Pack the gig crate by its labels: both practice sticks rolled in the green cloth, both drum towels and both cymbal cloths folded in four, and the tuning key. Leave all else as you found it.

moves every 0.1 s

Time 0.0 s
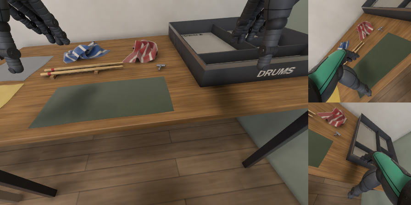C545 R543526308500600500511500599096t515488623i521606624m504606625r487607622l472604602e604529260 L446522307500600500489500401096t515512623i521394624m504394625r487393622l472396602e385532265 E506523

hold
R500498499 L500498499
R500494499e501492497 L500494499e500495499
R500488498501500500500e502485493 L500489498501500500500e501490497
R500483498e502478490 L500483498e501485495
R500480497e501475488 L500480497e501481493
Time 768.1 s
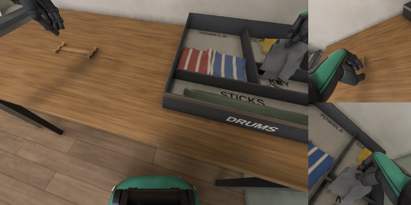C556 R623565357499600496528504596000t514540624i519553626m504551625r487547622l472549609e621529251 L425547348517598506499507400014t515468624i521439625m504438625r488438622l472436610e375519248 E500543

R505510516499500500500
R504511515
R504512514
R505512513500501500500
R504511512
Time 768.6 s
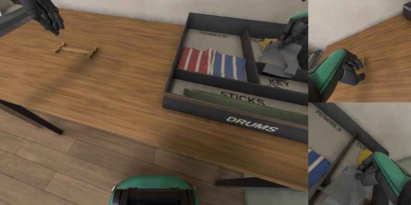C556 R626571364499600495529505596000t514540624i519553626m504551625r487547622l472549609e618531258 L425547348517598506499507400014t515468624i521439625m504438625r488438622l472436610e375519248 E500543

R503511512500500500500
R503511512
R504511511
R503510511500500500500
R504510511
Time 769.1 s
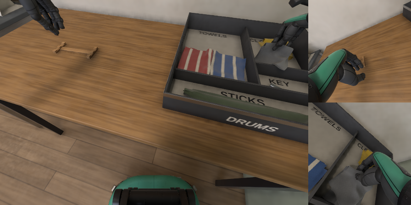C556 R627577370498600495529506596000t514540624i519553626m504551625r487547622l472549609e614532265 L425547348517598506499507400014t515468624i521439625m504438625r488438622l472436610e375519248 E500543

R503510511
R503510511
R503509511
R503510511501500499500
R503510511503500499500
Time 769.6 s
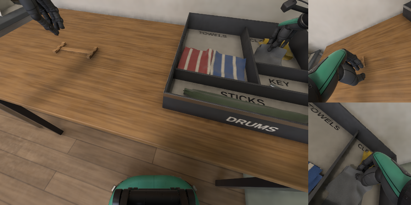C556 R629582376499600495529505596000t514540624i519553626m504551625r487547622l472549609e608534271 L425547348517598506499507400014t515468624i521439625m504438625r488438622l472436610e375519248 E500543

R503510510504500499500
R504510510505500499500
R503511510504500498500
R502507507
hold
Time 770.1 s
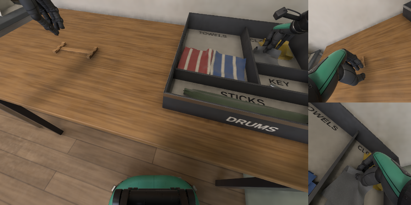C556 R630587381501600501528499596000t514540624i519553626m504551625r487547622l472549609e605537274 L425547348517598506499507400014t515468624i521439625m504438625r488438622l472436610e375519248 E500543

R500499500501501500500
hold
R501500499
hold
hold
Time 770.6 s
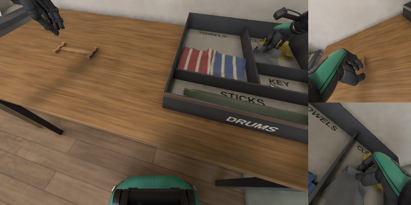C556 R631587380501600502529498596000t514540624i519553626m504551625r487547622l472549609e605537274 L425547348517598506499507400014t515468624i521439625m504438625r488438622l472436610e375519248 E500543

R500503501502499500500
R500507502503499499500
R500507502503500499500
hold
hold
